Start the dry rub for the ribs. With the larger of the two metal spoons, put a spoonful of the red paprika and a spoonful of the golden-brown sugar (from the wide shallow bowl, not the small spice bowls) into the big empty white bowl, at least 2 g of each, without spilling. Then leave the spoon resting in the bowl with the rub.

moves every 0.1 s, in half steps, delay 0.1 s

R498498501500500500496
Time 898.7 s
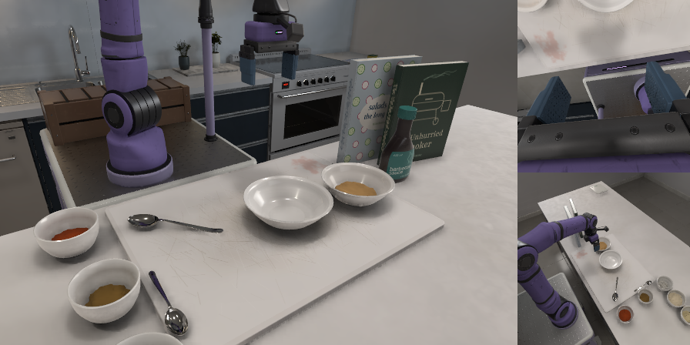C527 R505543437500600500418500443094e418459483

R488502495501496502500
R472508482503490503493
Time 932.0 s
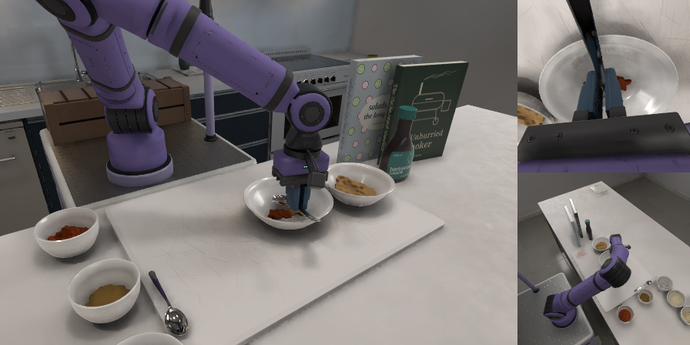C527 R520597398497600497405497468008e428498400

hold
hold
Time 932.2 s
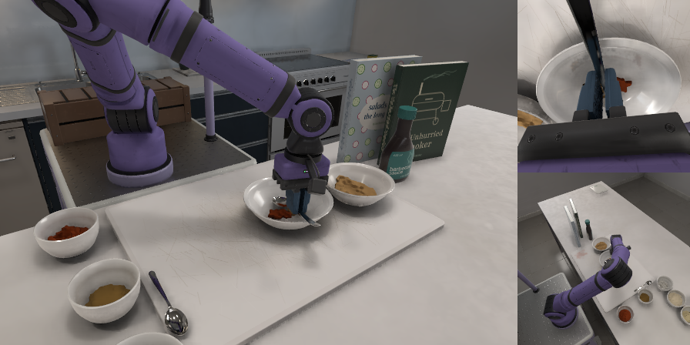C527 R520598398496600499406496467008e429500399

R497498503500500500500
hold
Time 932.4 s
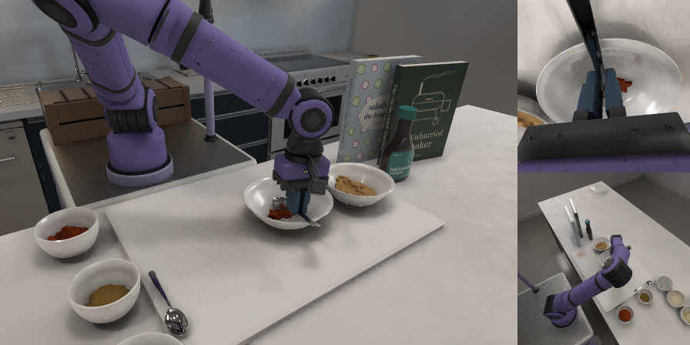C527 R520598398496600499406496467008e429500398

hold
hold
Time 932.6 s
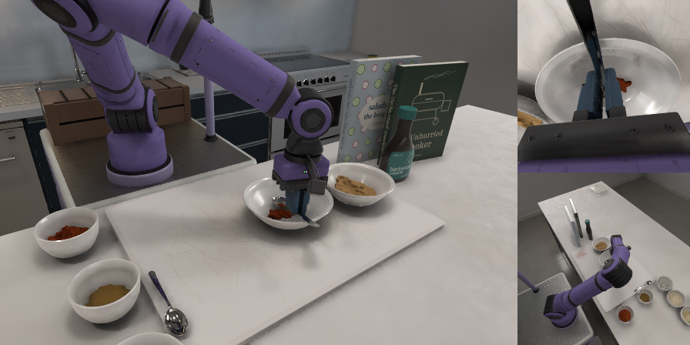C527 R519598398496600499406496467008e429500398

hold
hold
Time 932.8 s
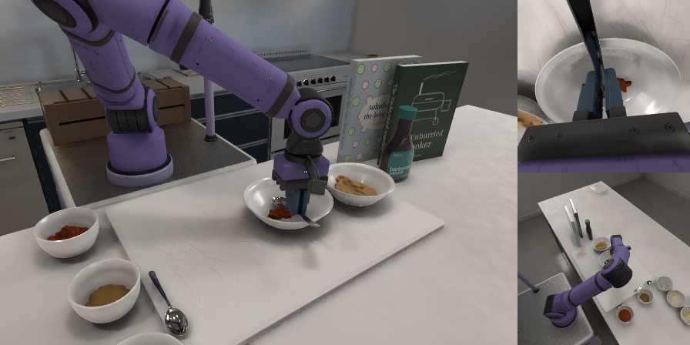C527 R519598398496600499406496467008e429500398

R500498503500500500522
hold
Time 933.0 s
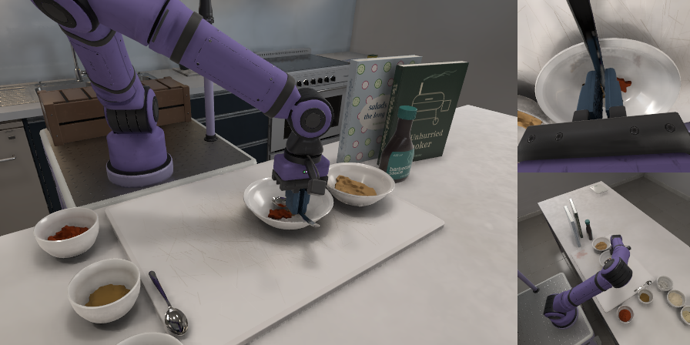C527 R519598398496600499406496467008e429500398

hold
hold
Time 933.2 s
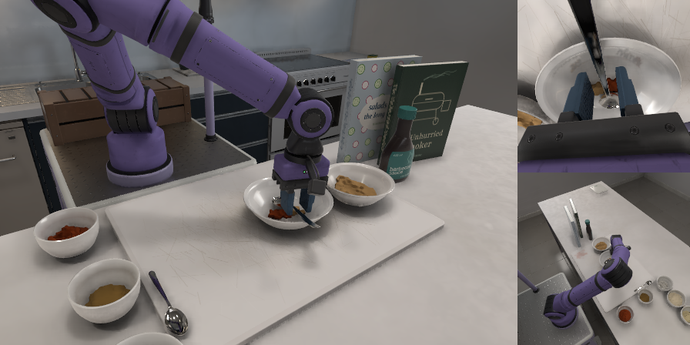C527 R520598398496600499406496467030e429500398

R498496501500500500504
R500490503
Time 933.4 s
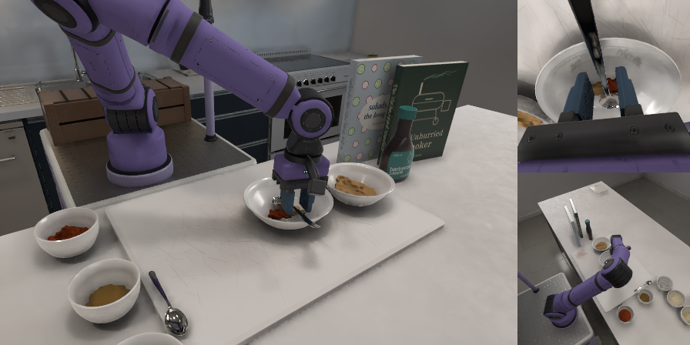C527 R520598398496600499406496467034e429500398

R500480503500500500506
R500464503
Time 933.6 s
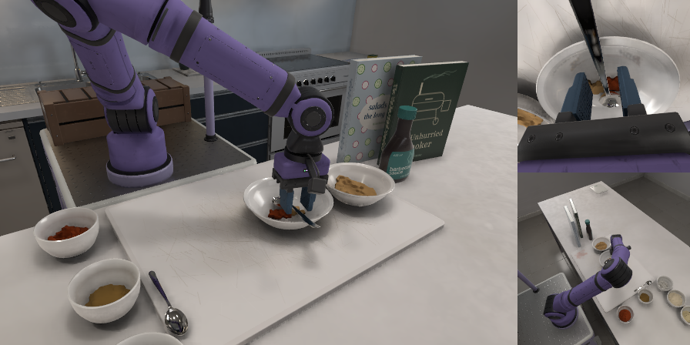C527 R520596398496600499406496468040e428499399

R500450500500500500520
R500432500
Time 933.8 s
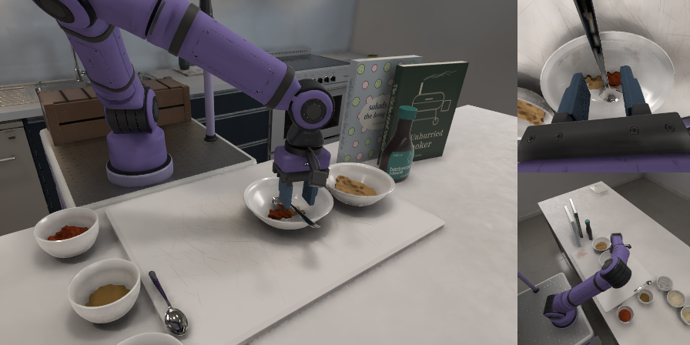C527 R520592398496600499406496467050e428498400

R502420499500500500525
R502416499
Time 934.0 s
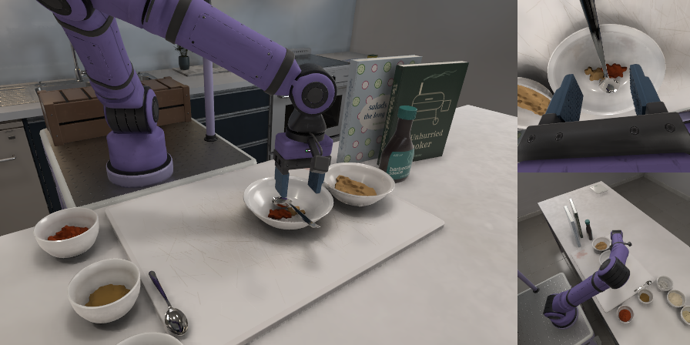C527 R520585397496600499406496467070e426496402

R502422496500500500513
R502432496
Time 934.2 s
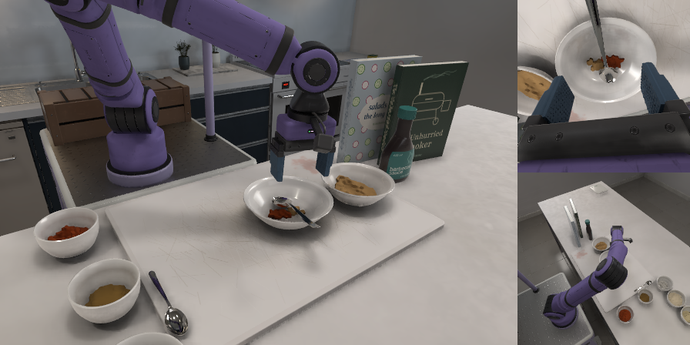C527 R520576397496600499406496467093e424493404

R502444496
R503462497
